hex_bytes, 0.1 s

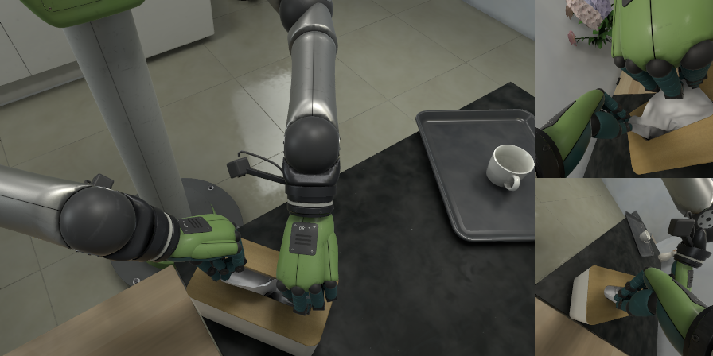R -74 554 251, 15 97 -21, 81 0 58, 0, tips 15 39 126, 25 49 125, 6 50 127, -10 41 66, -21 39 60. L 47 557 209, 17 97 -19, 25 14 96, 0, tips 15 -38 126, 24 -49 125, 7 -50 127, -10 -40 66, -21 -39 59. Camera 708, 0 80 61, 100 1 0

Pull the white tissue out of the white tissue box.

800800800800800800FFF8018357E67F27E57F37F57E87F48008007F380D8007F3800800800800800800FFA80C7E37F37F88097F47F380C7F48008008007FF8007F2
